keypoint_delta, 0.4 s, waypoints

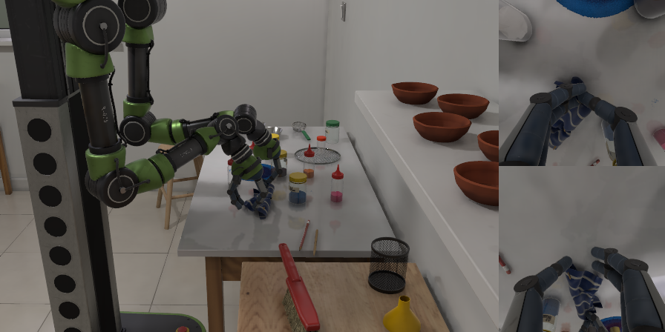R -12 667 1373, 0 100 7, -95 -2 30, 28, tips 0 -23 146, 12 22 147, -12 22 147. L 51 690 1577, 0 100 0, 98 0 22, 0, tips 0 3 141, 12 -2 143, -12 -8 145. Base. Camera 728, 0 37 93, 100 1 0

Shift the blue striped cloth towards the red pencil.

R492502520503499500495498506t500499500i500501500m500501500 L500500500t500488493i500508496m500514493 B500500500
